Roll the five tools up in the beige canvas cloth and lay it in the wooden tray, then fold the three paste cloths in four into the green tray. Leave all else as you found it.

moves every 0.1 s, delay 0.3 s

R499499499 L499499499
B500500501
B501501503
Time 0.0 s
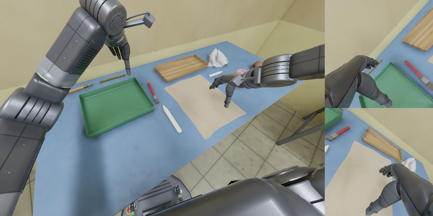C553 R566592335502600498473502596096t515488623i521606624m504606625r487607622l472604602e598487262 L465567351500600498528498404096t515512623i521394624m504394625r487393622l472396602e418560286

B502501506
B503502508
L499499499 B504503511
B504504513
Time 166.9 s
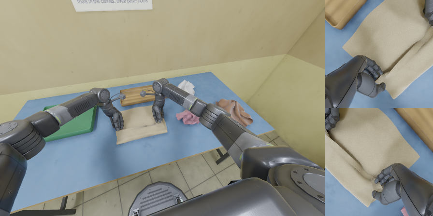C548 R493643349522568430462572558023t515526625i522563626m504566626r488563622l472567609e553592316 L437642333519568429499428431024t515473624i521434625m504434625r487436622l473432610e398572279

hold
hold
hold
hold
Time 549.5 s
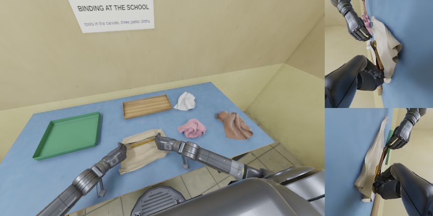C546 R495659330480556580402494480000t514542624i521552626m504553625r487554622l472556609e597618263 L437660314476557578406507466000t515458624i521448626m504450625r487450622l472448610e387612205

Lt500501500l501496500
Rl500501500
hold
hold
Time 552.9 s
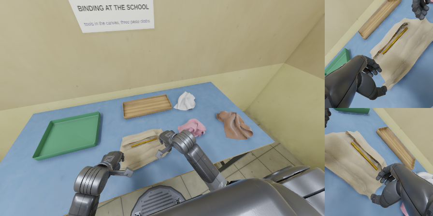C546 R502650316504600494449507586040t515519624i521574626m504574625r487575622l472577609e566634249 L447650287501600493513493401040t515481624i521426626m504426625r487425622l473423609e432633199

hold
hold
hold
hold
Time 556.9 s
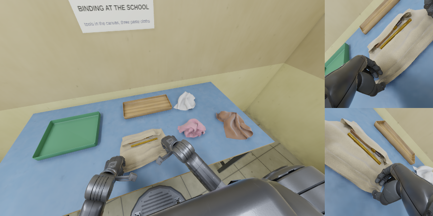C546 R504662317502600501454500589020t515529624i521564625m504564625r487565622l473567610e571632241 L446663288499600500518500402020t515470625i521435626m504436625r487435621l472433609e433630190

hold
Rt500502500i500498500m500497500r500497500l500497500 Lt500496500i500504500m500503500r500502500l500503500
Rt500504500i500496500m500495500r500495500l500494500 Lt500494500i500506500m500505500r500505500l500505500
Ri500496500m500495500r500495500 Li500506500m500505500
Rt500504500i500495500m500495500r500495500l500494500 Lt500495500i500506500m500505500r500505500l500505500
Rt500503500i500495500m500495500r500495500l500494500 Lt500495500i500506500m500505500r500505500l500505500
Rt500503500i500495500m500495500r500495500l500494500 Lt500495500i500506500m500505500r500505500l500505500
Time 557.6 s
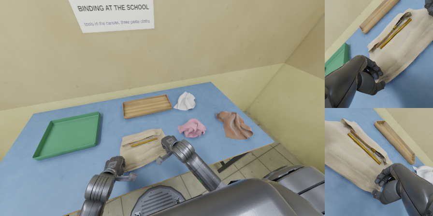C546 R504662317502600501454500589015t515532624i521562625m504561625r487561622l473563610e571632241 L446663288499600500518500402012t515467625i521439626m504439625r487438621l472437609e433630190

Rt500503500i500495500m500495500r500495500l500494500 Lt500495500i500507500m500505500r500505500l501505500
Rt500503500i500495500m500495500r500495500l500494500 Lt500495500i500507499m500505500r500505500l501505500
Rt500504500i500495500m500495500r500494500l500494500 Lt500493500i500507499m500506500r500505500l500505500
Ri500495500m500494500r500494500 Lm500506499r500505500l500505500
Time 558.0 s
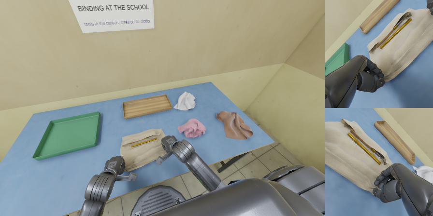C546 R504662317502600501454500589005t515535624i521556625m504555625r487556622l472556610e571632241 L446663288499600500518500402001t515461625i521446626m504445625r487444621l472443609e433630190

Rt500504500i500494499 Lt500494498m500502499r500505500l500505500
Rt500505500 Lt501487496i499508497m501505498
Rt500506500 Lt501483494i498510496
Rt500507499r500499500 Lt501483495
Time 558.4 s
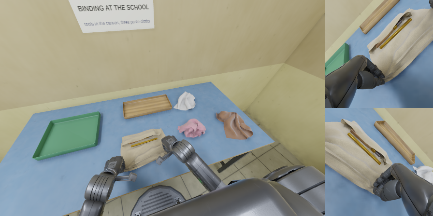C546 R504662317502600501454500589000t515538625i521550626m504549626r487548622l472549610e571632241 L446662288499600500518500402000t515461626i522448626m503449626r487451622l472449609e433630190

R500497500t500508499 L500497501t502480493i498511496m500506497
R500491500t500506498i499499499m501497498 L499489502t502479493i499512496
R500484499t500510497i499496499m501496498 L499482503
R500481499t501514494i499493497m501495497 L499480503
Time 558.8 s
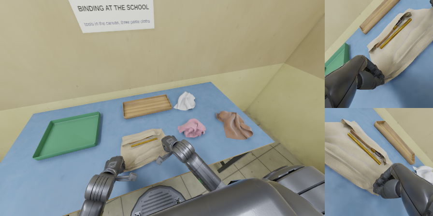C546 R504662316502600501454500589000t515540626i522549625m504549626r487547622l472549610e571632241 L446662288499600500518500402000t514460626i521449626m504450626r487453622l472451609e433630190

R500480499t502516494i499491497 L500480502e497502509
R500480500 L500480502
R500483500 L499483502
Rt501501500i499500500m500503500r500504500l500504500 L499490502
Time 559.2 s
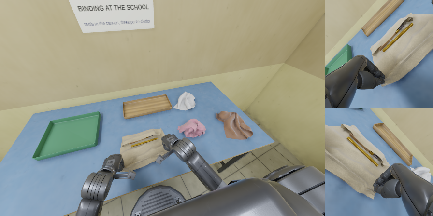C546 R504655316502600501454500589000t515543624i522550626m504547625r487547622l472549610e570633242 L446655288499600500518500402000t515460626i523450626m503451626r487453622l472451609e433631193

R500497500t501500500
Rt501502499
Rt501506498i500497499m500500499
Rt501509497i500495498m500499499
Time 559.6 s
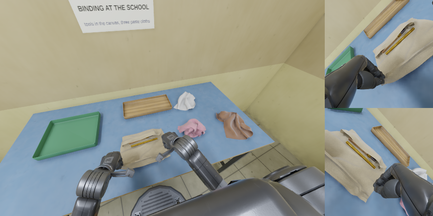C546 R504651315502600501454500589000t514541625i521551626m504549625r487549622l472552610e569633243 L446651289499600500518500402000t515460626i523450626m503451626r487453622l472451609e432632195

Rt501510497i500494498m500498499
Rt502511496i499494497
Rt502511496
Rt502509497i499494498
Rt502512495i499492497m500497498
Rt502511496i499492497
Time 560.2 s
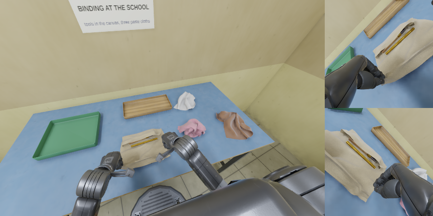C546 R504651315502600501454500589000t514544624i521551626m504550625r487551622l472553610e569633243 L446651289499600500518500402000t515460626i523450626m503451626r487453622l472451609e432632195

Rt502509497i499493497m500498499
Rt502511496i499492497m500497499
Rt502512496
Rt502511496
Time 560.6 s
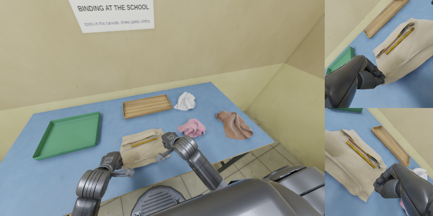C546 R504651315502600501454500589000t514544624i521551626m504550625r487551622l472553610e569633243 L446651289499600500518500402000t515460626i523450626m503451626r487453622l472451609e432632195

Rt502509497i499493498
Rt502508497i499494498m500498499
Rt502507498
Rt502506498i500494498
hold
Ri500495498
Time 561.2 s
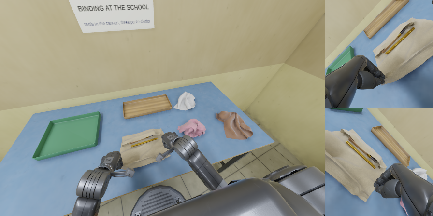C546 R504651315502600501454500589000t514544624i522551626m504550625r487551622l472553610e569633243 L446651289499600500518500402000t515460626i523450626m503451626r487453622l472451609e432632195

hold
Ri499495498
Rt502509497i499494498
Rm501498499
hold
Rt502507498
Rt502508497m500498499
hold
Rt502507497
Rt502508497
hold
Rt502509497i499493497
hold
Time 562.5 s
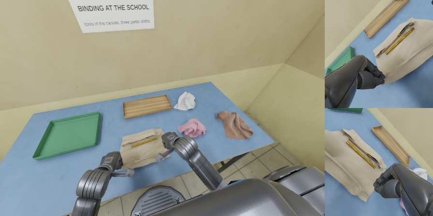C546 R504651315502600501454500589000t514544624i521552626m504550625r487551622l472553610e569633243 L446651289499600500518500402000t515460626i523450626m503451626r487453622l472451609e432632195

Rt502510497
Rt502511496i499493497m500497498
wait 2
Rt502511496i499492497
Ri499491497m501497499
hold
Ri499492497
Rt502509497m500497499
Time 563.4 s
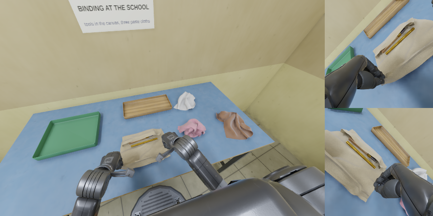C546 R504651315502600501454500589000t514545624i521552626m504550625r487551622l472553610e569633243 L446651289499600500518500402000t515460626i523450626m503451626r487453622l472451609e432632195

Ri500493497
hold
Rt502509497
hold
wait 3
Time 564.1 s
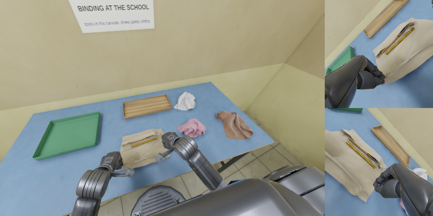C546 R504651315502600501454500589000t514545624i522551626m504550625r487551622l472553610e569633243 L446651289499600500518500402000t515460626i523450626m503451626r487453622l472451609e432632195

hold
hold
hold
hold
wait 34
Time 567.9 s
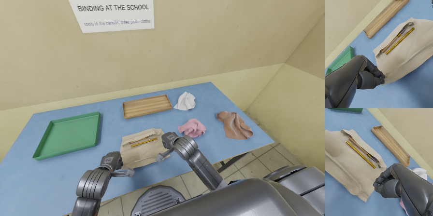C546 R504651315502600501454500589000t514545624i522551626m504550625r487551622l472553610e569633243 L446651289499600500518500402000t515460626i523450626m503451626r487453622l472451609e432632195

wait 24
R500507496499503500500t502507497i499495498m500499499r500501500l500501500
R501514492499505500500t501496499i499504500m500508500r500509501l499507501
R501519489499506500500t501481501i500517501m500517501r500516500l499515501
R500519491499505500500t501478501i500519501m500520501r500519500l500518500
